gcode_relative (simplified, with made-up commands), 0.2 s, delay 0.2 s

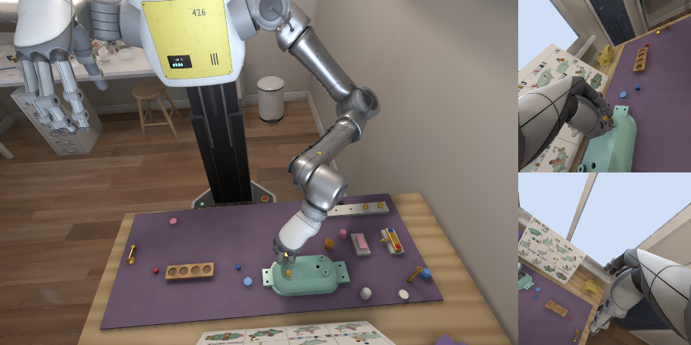R 555 -90 568, 0 0 -100, 100 0 0, 104, tips 9 -10 133, 25 112 135, 7 113 135, -11 113 131. L 609 221 105, 5 -6 -100, -64 76 -8, 4, tips 16 -37 133, 26 -57 135, 6 -59 135, -11 -47 60. Base. Camera 947 163 780, -69 1 -72, 6 100 -5

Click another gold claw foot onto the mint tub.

T2 G91 G1 X0.7 Y-0.3 Z-0.7 A0.0 B0.0 C0.0 S0.0
T2 M100 (thumb) -1.0 0.1 -0.1
